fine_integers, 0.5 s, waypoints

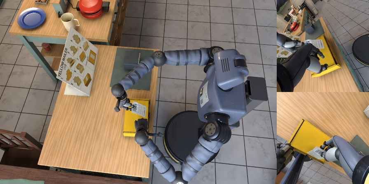R 522 65 1021, -76 -2 -64, 64 2 -76, 0, tips 12 44 123, 24 54 125, 1 53 125, -10 43 56, -22 42 51. L 441 184 999, 0 0 -100, -13 99 0, 13, tips 15 -27 125, 15 -66 125, 6 -43 75, -10 -40 66, -21 -39 59. Base. Camera 398 551 2304, 8 -42 -90, -99 -12 -3
52221,6459,102082,-16860,-17258,8011,0,1222,4434,12309,2449,5366,12519,105,5349,12485,-1046,4306,5564,-2200,4190,5105,44106,18420,99943,2049,-31328,24,1293,1482,-2690,12452,1520,-6628,12499,640,-4339,7464,-977,-4046,6625,-2144,-3915,5945,0,0,0

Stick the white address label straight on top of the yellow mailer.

52195,6821,101744,-16628,-17554,8159,0,1624,7093,10938,2035,3977,11922,469,3885,11638,-1068,4334,5524,-2126,4099,5188,44113,18414,99943,2050,-31329,22,1289,1492,-2679,12455,1496,-6658,12497,634,-4332,7467,-981,-4048,6642,-2122,-3916,5947,-19,1,-1
